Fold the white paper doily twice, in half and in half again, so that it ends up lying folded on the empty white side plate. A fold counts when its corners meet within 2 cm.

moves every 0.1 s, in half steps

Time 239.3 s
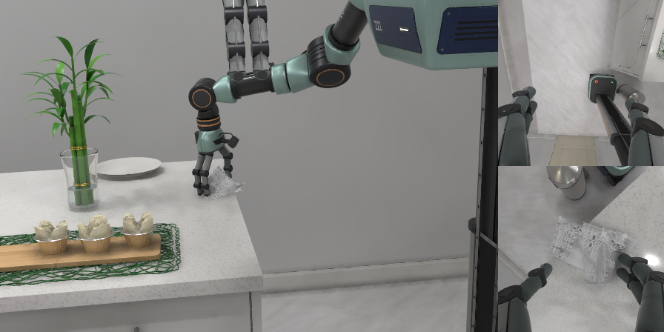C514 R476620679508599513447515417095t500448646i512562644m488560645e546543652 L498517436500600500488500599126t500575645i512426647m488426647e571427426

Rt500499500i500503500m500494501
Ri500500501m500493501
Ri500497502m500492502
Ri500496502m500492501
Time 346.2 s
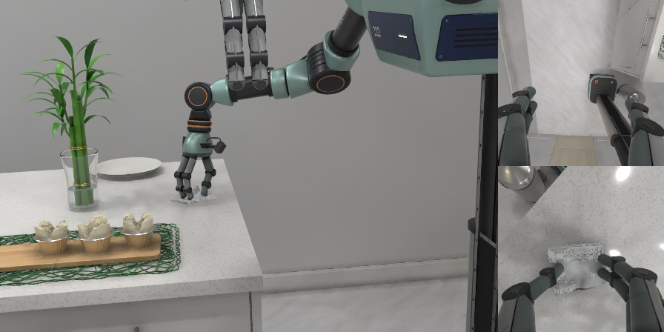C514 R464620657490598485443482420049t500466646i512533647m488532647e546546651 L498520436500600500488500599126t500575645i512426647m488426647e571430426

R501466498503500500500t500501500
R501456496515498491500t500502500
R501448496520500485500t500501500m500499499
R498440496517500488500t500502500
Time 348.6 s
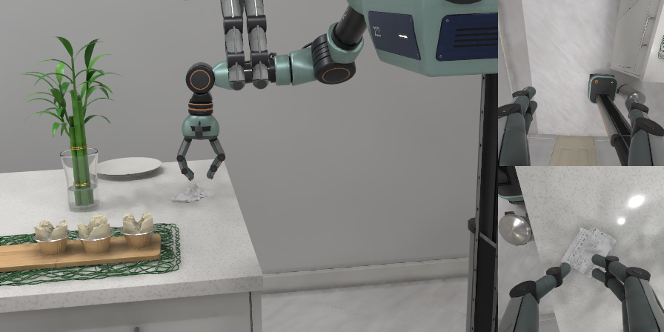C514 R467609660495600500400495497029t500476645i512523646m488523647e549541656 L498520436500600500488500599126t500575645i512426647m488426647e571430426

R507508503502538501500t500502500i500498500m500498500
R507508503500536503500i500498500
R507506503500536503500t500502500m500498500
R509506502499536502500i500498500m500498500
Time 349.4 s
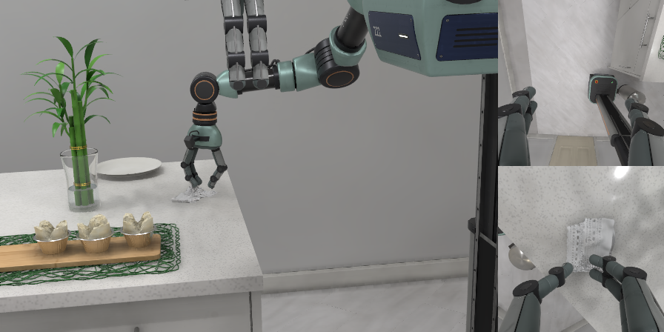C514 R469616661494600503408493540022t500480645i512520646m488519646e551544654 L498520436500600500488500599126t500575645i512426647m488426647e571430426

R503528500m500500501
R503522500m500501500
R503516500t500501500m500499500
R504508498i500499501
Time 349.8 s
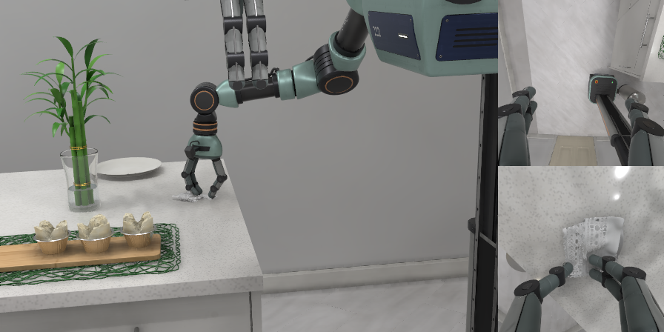C514 R469621661494600503408493539022t500480646i512519646m488519647e550547651 L498520436500600500488500599126t500575645i512426647m488426647e571430426

R506502499t500504500i500496500m500496500
R507502498500500503500t500503499i500498499m500498499
R507502498502500504500t500507498i500495498m500495498
Rt500509497i500494498m500493498
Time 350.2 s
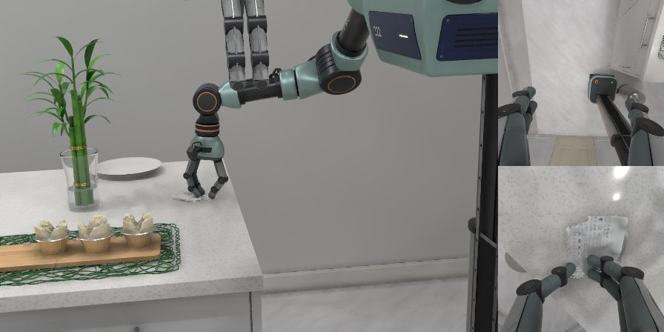C514 R470622661492600503408492539014t500484645i512516646m488516646e552547652 L498520436500600500488500599126t500575645i512426647m488426647e571430426

R503500500
hold
Rt500502500i500497500
Rt500499501i500499501m500500501
Rt500498501i500501501m500501501
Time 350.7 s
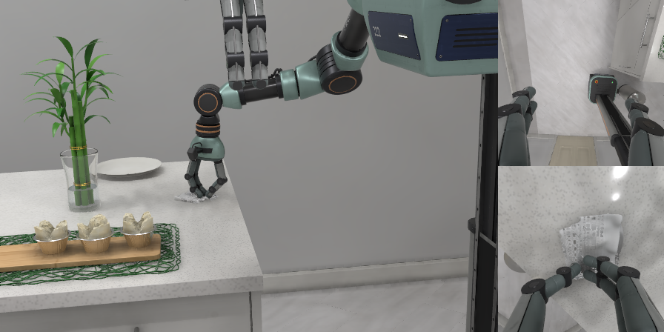C514 R470622661492600504408491539002t500491643i512511645m488511645e552547652 L498520436500600500488500599126t500575645i512426647m488426647e571430426

Rt500498501i500501501
hold
R502498501500498500500
R500498503500488500500t500498501i500501500m500501501
R498498506500474500500
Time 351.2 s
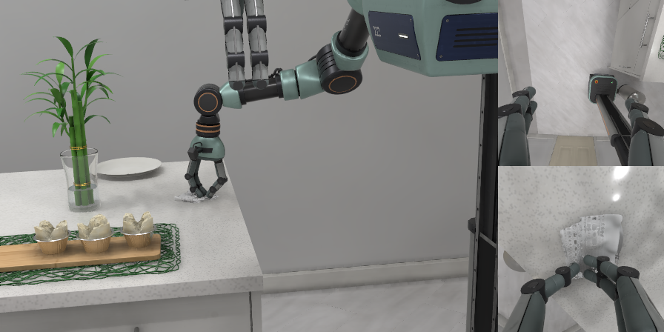C514 R470622661492600503407491536004t500490644i512512646m488511646e552547652 L498520436500600500488500599126t500575645i512426647m488426647e571430426

R497498507500466500500
R497500507500464500500t500498501m500501500
R497500507500464500500i500501501
R497500507502466501500
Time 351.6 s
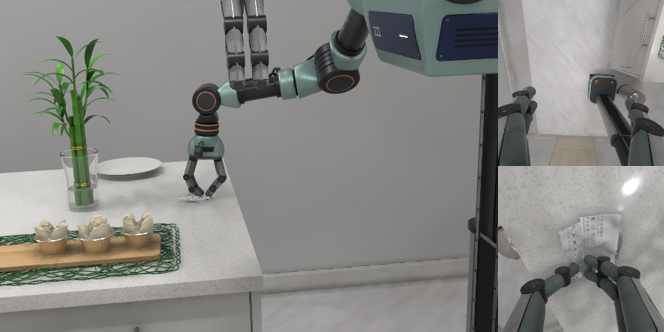C514 R469622662492600501401492511006t500489644i512512646m488512646e551546652 L498520436500600500488500599126t500575645i512426647m488426647e571430426

R497500507502466501500
R495500506500464500500
R492500507499464502500
R493500505499466502500
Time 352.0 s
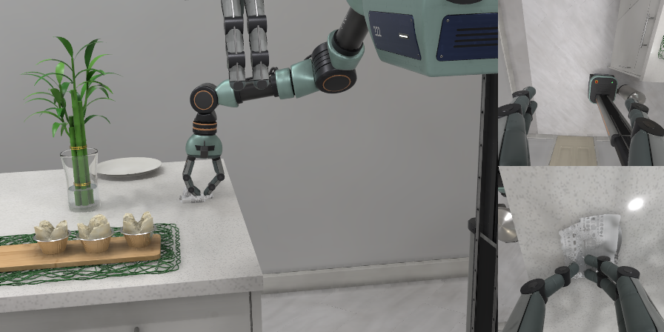C514 R467622664491600498402491485006t500489644i512513646m488512646e549546652 L498520436500600500488500599126t500575645i512426647m488426647e571430426

R493500505500466500500
R495498503500466500500
R496492502502478501500
R500484500
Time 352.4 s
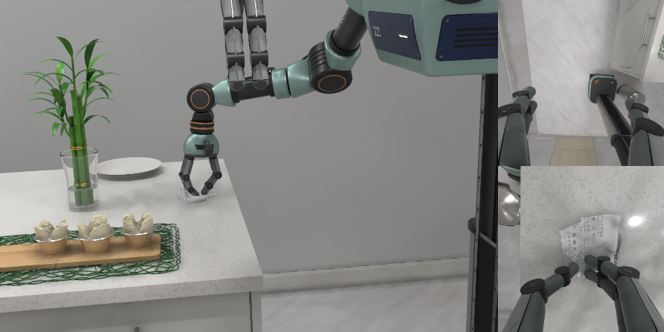C514 R466621665492600497407491463007t500488645i512513647m488512646e547546651 L498520436500600500488500599126t500575645i512426647m488426647e571430426

R503468500
R506452499
R516426490t500493501i500506500m500506501
R526408477t500481502i500518501m500518502
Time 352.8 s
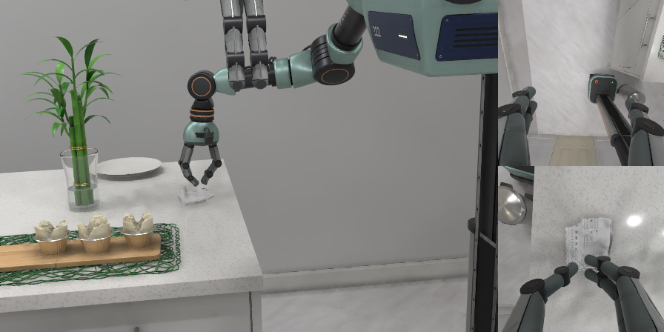C514 R467611664491600497407491463010t500486645i512514647m488513646e550540657 L498520436500600500488500599126t500575645i512426647m488426647e571430426

R524434480498500499500t500473501i500526500m500526501
R513472490t500477500i500522500m500523500
Rt500486499
hold
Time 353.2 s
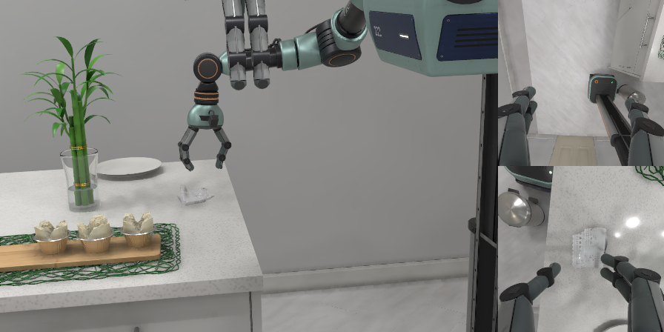C514 R469603661492600497407491463061t500460646i512538647m488538647e553533663 L498520436500600500488500599126t500575645i512426647m488426647e571430426

hold
hold
R503500500501484498500t500501500
R502502501501468498500i500499500
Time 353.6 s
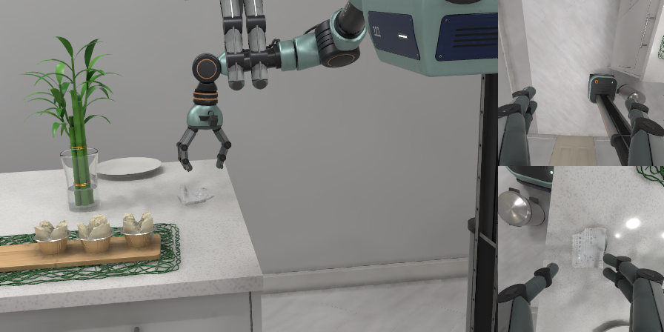C514 R469603661493600497409492459065t500458646i512540647m488541647e552533662 L498520436500600500488500599126t500575645i512426647m488426647e571430426

R500504500500464497500t500504499i500497499m500497499
R500504500501464496500t500502500i500499500m500498500
R498504499501462496500t500504500i500497500m500497500
R500504497501462498500t500501500i500499500m500499500
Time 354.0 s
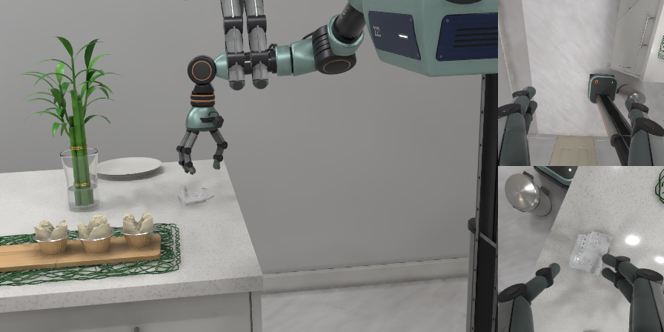C514 R469605661497600495424494436060t500461646i512539647m488539647e550537660 L498520436500600500488500599126t500575645i512426647m488426647e571430426

R501504498500464497500
R501502498500466497500
R501502498500464497500
R500504497500462497500t500501500
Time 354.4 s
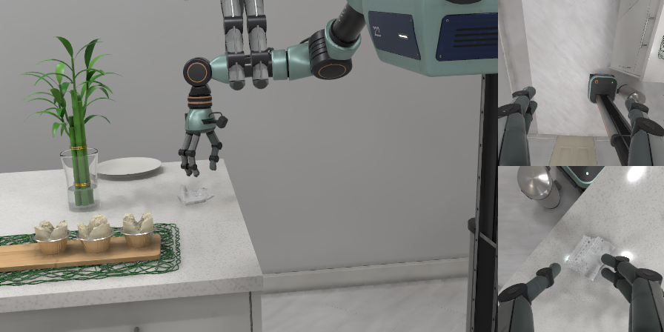C514 R469606661500600494440495420059t500461645i512537647m488538647e547539657 L498520436500600500488500599126t500575645i512426647m488426647e571430426

R498504499500464497500i500499500m500499500
R498504499500466497500
R501504498500464497500t500504500i500497500m500497500
R501502498501462498500t500501500i500498500m500498500
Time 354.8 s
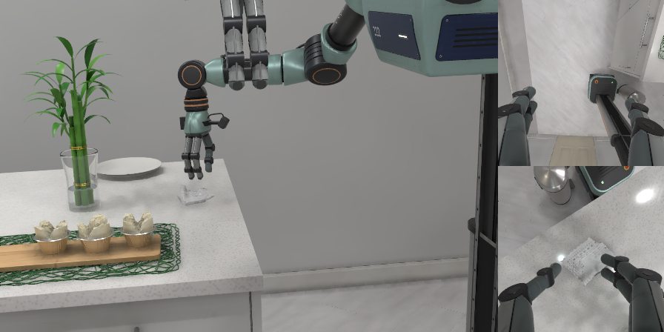C514 R468607661504600494464496407057t500462645i512537647m488537647e544542654 L498520436500600500488500599126t500575645i512426647m488426647e571430426

R501502498503464497500t500504500i500497500m500497500
R501504498501466496500t500501500i500499500m500499500
R500504500500464497500t500499500m500499500
R500504500500464497500t500499500m500499500
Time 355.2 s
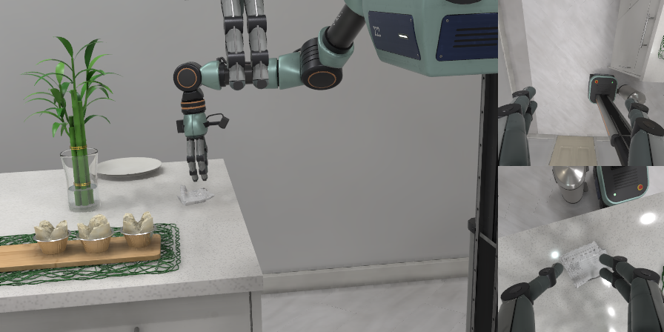C514 R468608661508600496495496400053t500465645i512535647m488535647e542544651 L498520436500600500488500599126t500575645i512426647m488426647e571430426

R500502500501464496500
R501502498501466496500t500501500
R501502498500466497500t500504500i500497500m500497500
R500502500500464497500t500502500i500498500m500498500
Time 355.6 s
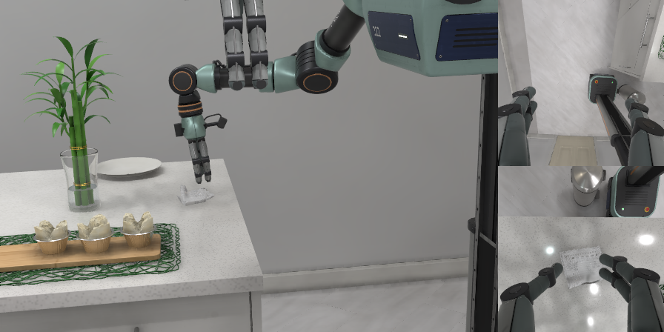C514 R468609661512599498521496402052t500465645i512534647m488534647e539545649 L498520436500600500488500599126t500575645i512426647m488426647e571430426

R501504498500462497500t500503500i500497500m500497500
R501504498500464497500t500501500i500499500m500499500
R500502500501464498500
R501502498501464498500t500501500m500499500
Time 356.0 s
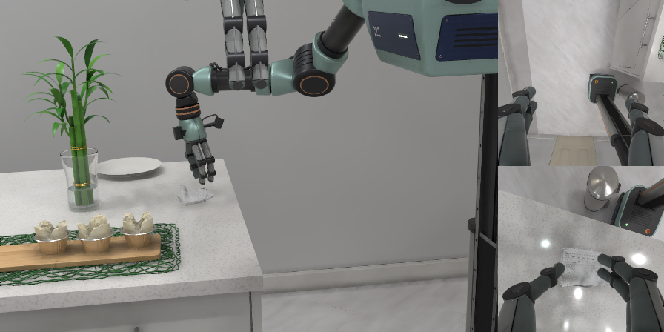C514 R467610661514599502547495412047t500467645i512532647m488532647e537547646 L498520436500600500488500599126t500575645i512426647m488426647e571430426

R501504498501464496500t500501500i500499500
R501504498501464496500
R501504498500464497500i500498500m500499500
R501502498500462497500i500499500
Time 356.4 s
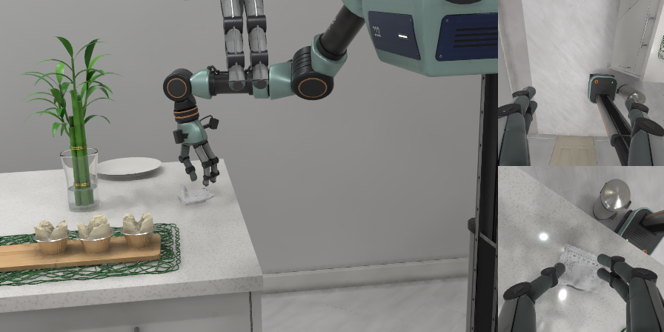C514 R467612661516599506569493428046t500468646i512532647m488531647e536548644 L498520436500600500488500599126t500575645i512426647m488426647e571430426

R501502498501464496500t500504499i500497499m500497499
R500504497503468497500t500501500i500499500m500499500
R501518498503480503500
R504530498503492505500
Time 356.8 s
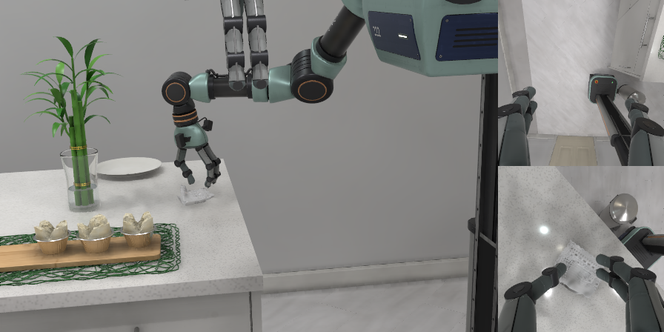C514 R467613661516598510582492444043t500470645i512530646m488530646e536550642 L498520436500600500488500599126t500575645i512426647m488426647e571430426

R504530498505500507500
R504526498504502508500
R503520500503500505500
R503514500
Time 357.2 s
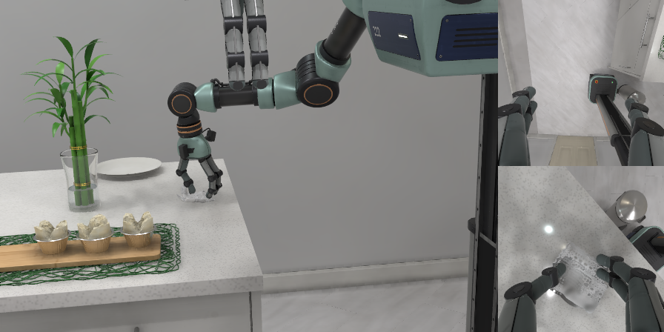C514 R467620661512598514583498445043t500469645i512530647m488530647e538552641 L498520436500600500488500599126t500575645i512426647m488426647e571430426

R501506498500500500500
hold
hold
hold
R503502500
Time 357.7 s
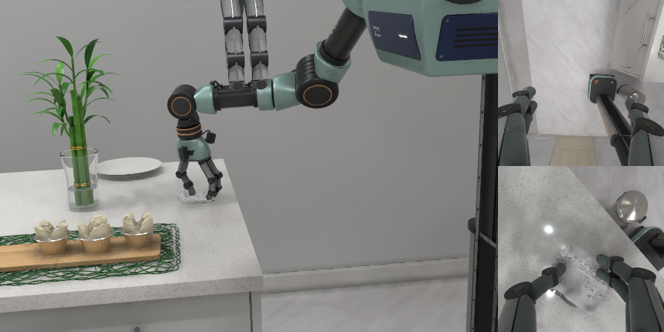C514 R467621660512598513583498445043t500469645i512530647m488530646e538552640 L498520436500600500488500599126t500575645i512426647m488426647e571430426

R504504501498502499500t500501500i500499500m500499500
R504504501498506499500
R504504501500510500500
R506502502500512500500t500505499i500496499m500497500
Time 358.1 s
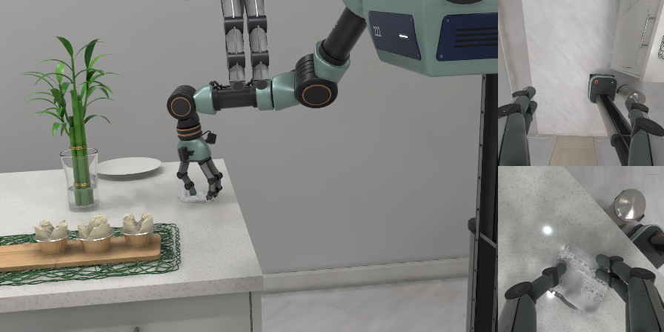C514 R467621660513598512581497442042t500470645i512530647m488529646e537552640 L498520436500600500488500599126t500575645i512426647m488426647e571430426

R506502502500514500500t500509498i500493499m500494499
R506502502500514500500t500511497i500491498m500492499
R506502502500514500500t500508498
Rt500503500i500497500
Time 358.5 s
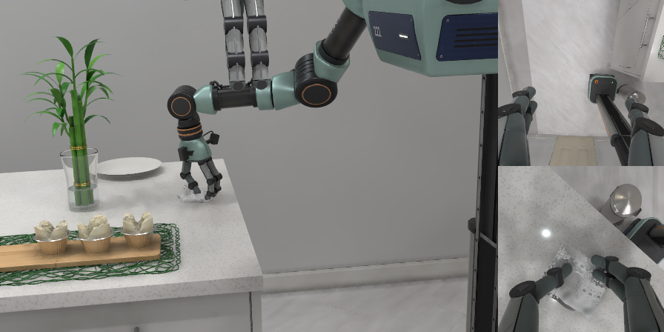C514 R468621661514598511575496434025t500480643i512522645m488523645e537552641 L498520436500600500488500599126t500575645i512426647m488426647e571430426

R504500501502504501500t500500501m500497501
Rt500498501i500501501m500499501
hold
R502502501500498500500t500499501
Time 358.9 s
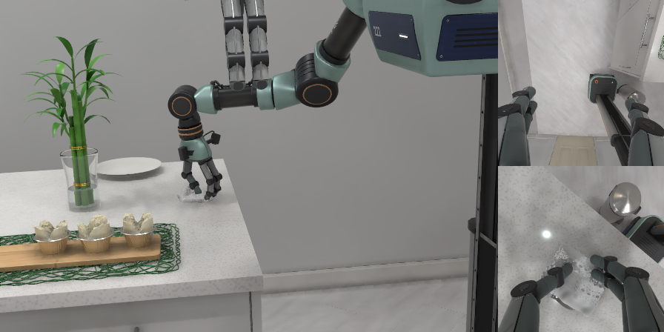C514 R468621661514598511574497433025t500479644i512521646m488522646e538552641 L498520436500600500488500599126t500575645i512426647m488426647e571430426

R499500502500488500500t500497501i500502501m500501501
R496496499502480501500t500495501i500504501m500504501
R497488500505486504500t500490501i500509501m500508501
R499472502505496507500t500494500i500505500m500505500
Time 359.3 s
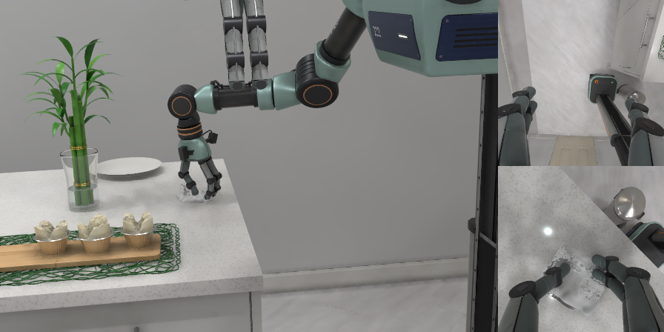C514 R467620661512598513580498440034t500474645i512525647m488525646e538552641 L498520436500600500488500599126t500575645i512426647m488426647e571430426

R503444503500502500500t500496500i500504500m500504500
R504426501493506492500t500499500i500501500m500501500
R503446500495520493500
R500476500498532499500
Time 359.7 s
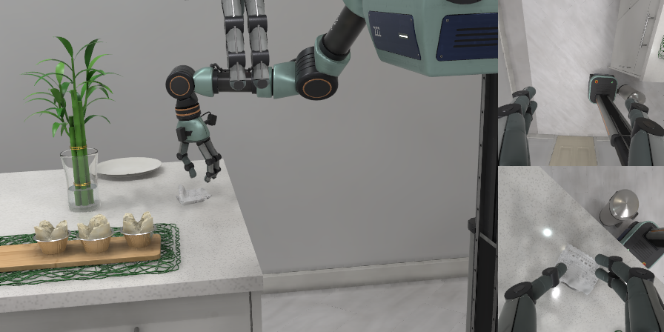C514 R467609661514598511576496435041t500470645i512529647m488529646e538548645 L498520436500600500488500599126t500575645i512426647m488426647e571430426

R498494499500538503500
R499496502500538503500
R499496502500538503500
R500494500502540504500
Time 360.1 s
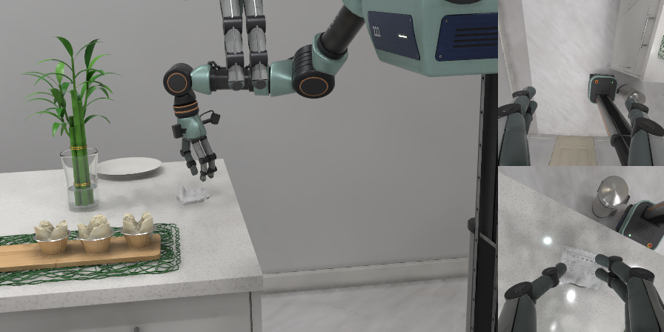C514 R467608661515599507555498416041t500470645i512529647m488529647e537547646 L498520436500600500488500599126t500575645i512426647m488426647e571430426

R500494500502540504500
R500494500502538504500
R500496500502538504500
R500496500502538504500
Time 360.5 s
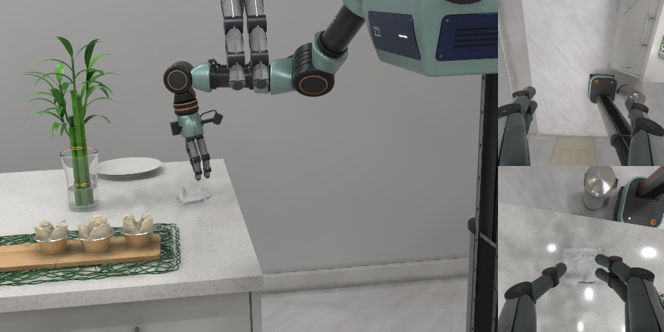C514 R466607661514599505528500404041t500470645i512529647m488529647e537546647 L498520436500600500488500599126t500575645i512426647m488426647e571430426

R499496502502538504500
R500494500500538503500
R500494500500538503500
R500494500502538504500
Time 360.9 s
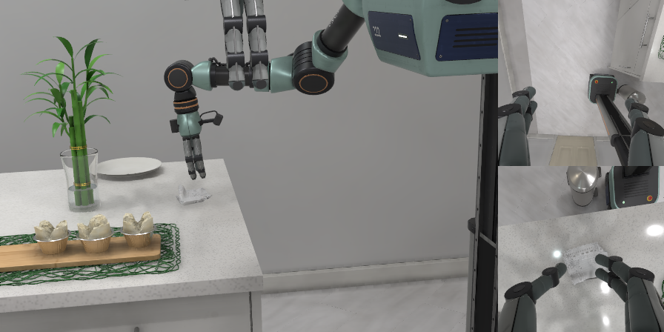C514 R465607661512599502500502400041t500470645i512529647m488529647e537545648 L498520436500600500488500599126t500575645i512426647m488426647e571430426

R500494500502538504500
R500494500502538504500
R499496502502538504500
R500496500502538504500
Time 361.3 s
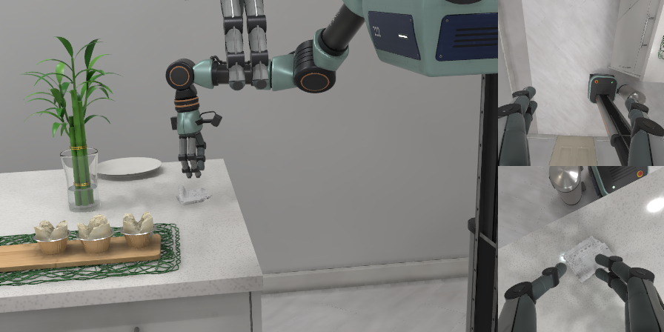C514 R465606661510600500471503404041t500470645i512529647m488529647e538545649 L498520436500600500488500599126t500575645i512426647m488426647e571430426

R500494500500538503500
R500494500500538503500
R500494500502538504500
R500494500502538504500
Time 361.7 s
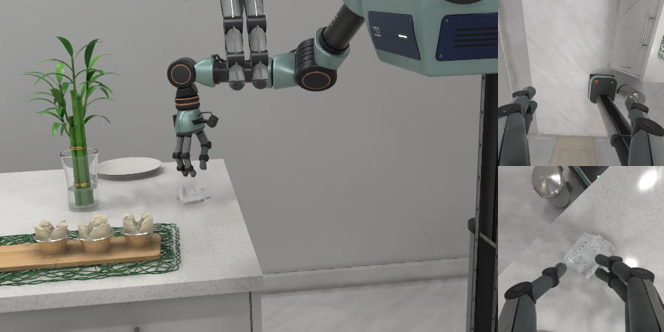C514 R464605661508600499448503414041t500470645i512529647m488529647e539544650 L498520436500600500488500599126t500575645i512426647m488426647e571430426

R500494500502540504500
R498496499502538504500
R498496499502538504500
R500494500502538504500t500499500i500501500m500501500
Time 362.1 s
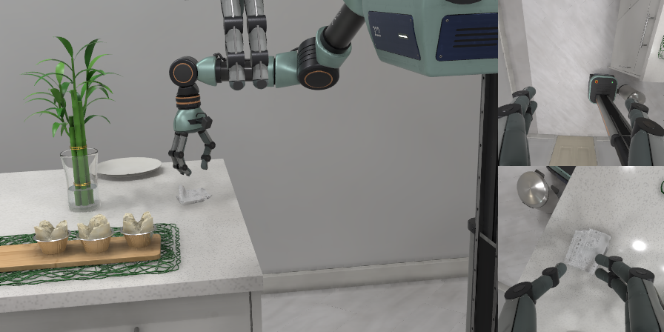C514 R463605661504600499423502436041t500470645i512529647m488529647e540543651 L498520436500600500488500599126t500575645i512426647m488426647e571430426

R500494500500538503500
R500494500500538503500
R500496500502538504500
R500496500502536504500
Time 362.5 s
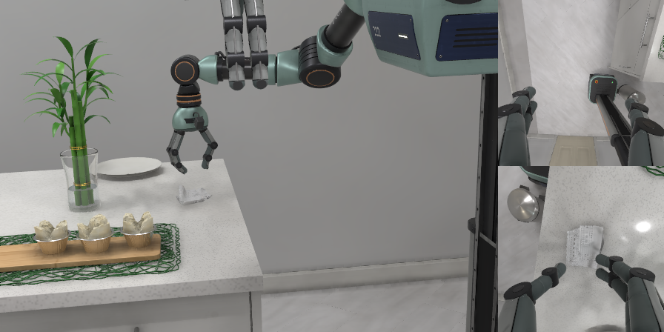C514 R463604661501600500408501460043t500469645i512529647m488529647e541543652 L498520436500600500488500599126t500575645i512426647m488426647e571430426

R500496500500522503500
R501496498500508500500
hold
hold
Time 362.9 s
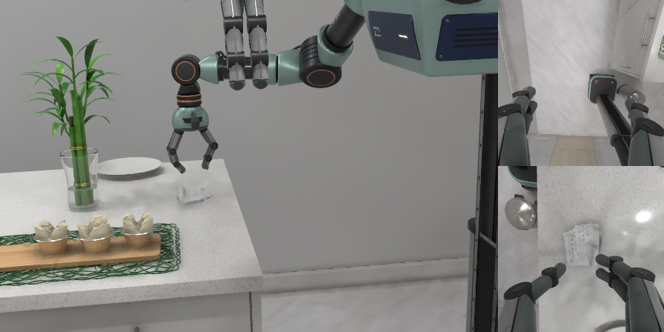C514 R463604661500600500405500470043t500469645i512529647m488529647e541543652 L498520436500600500488500599126t500575645i512426647m488426647e571430426

R504506501501514498500t500496500i500505500m500504500
R507514503500528497500
R507518503501534496500t500488500i500512500m500512500
R507518503501532496500t500487500i500512500m500513500
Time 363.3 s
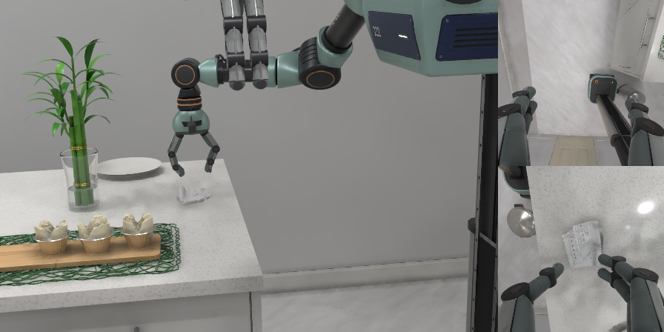C514 R463607662503600500401503486053t500464645i512535647m488534647e541544651 L498520436500600500488500599126t500575645i512426647m488426647e571430426

R506524502501520498500t500490500
R504530501
R504530498
R503524500500500500500
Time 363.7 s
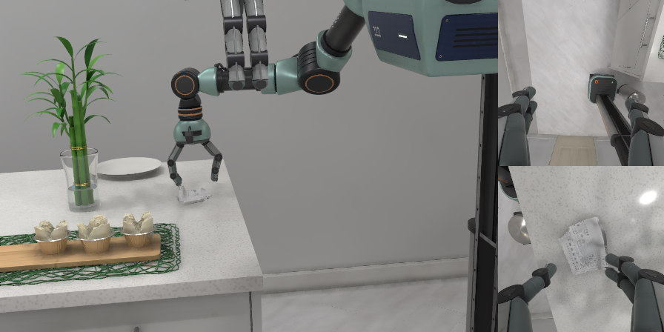C514 R464613662503600500400503495072t500455645i512544647m488544647e540546649 L498520436500600500488500599126t500575645i512426647m488426647e571430426

R506520499
R508514499
R510510500
R513508500
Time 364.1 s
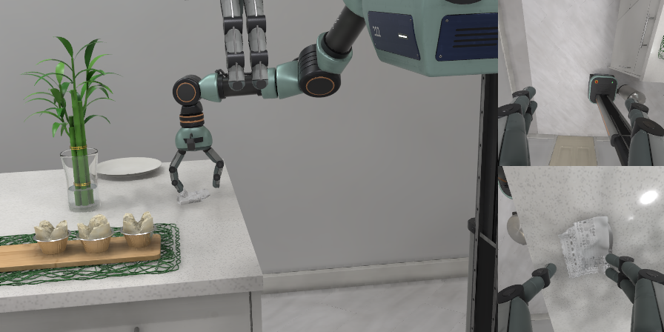C514 R465617662504600500400504495072t500455645i512544647m488544646e541547648 L498520436500600500488500599126t500575645i512426647m488426647e571430426

R510504500
hold
hold
hold
R504502498
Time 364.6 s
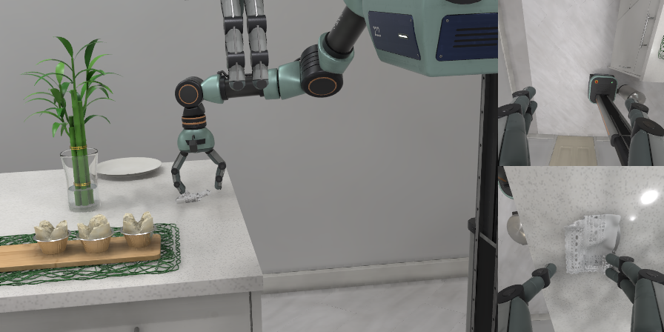C514 R466617662504600500400504495072t500455645i512544647m488544646e541547648 L498520436500600500488500599126t500575645i512426647m488426647e571430426

R508506499
R510508500
R510506500
R508508499
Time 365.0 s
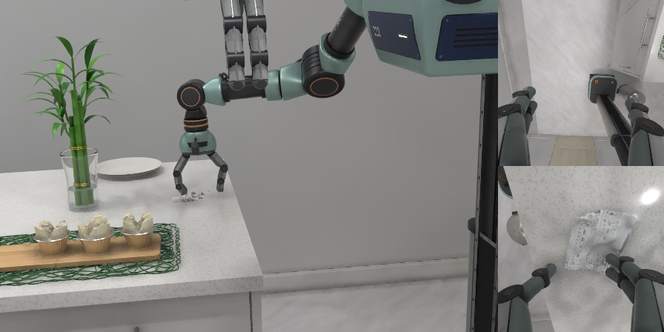C514 R467619662504600500400504495072t500455645i512544647m488544646e543548648 L498520436500600500488500599126t500575645i512426647m488426647e571430426

R507506501
R504506501501500498500
R503504500501500496500
hold
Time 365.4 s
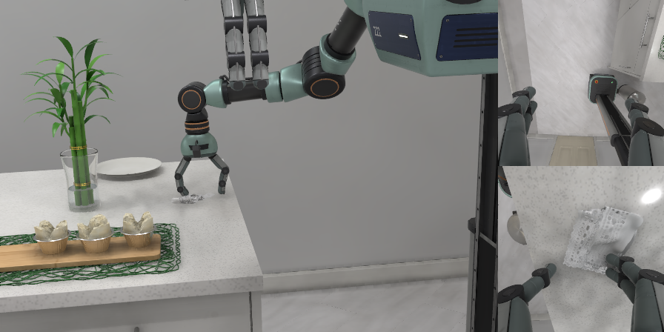C514 R468621663505600501400505495072t500455645i512544647m488545646e542548647 L498520436500600500488500599126t500575645i512426647m488426647e571430426

R503502500501500496500
R503502500500500497500
hold
hold
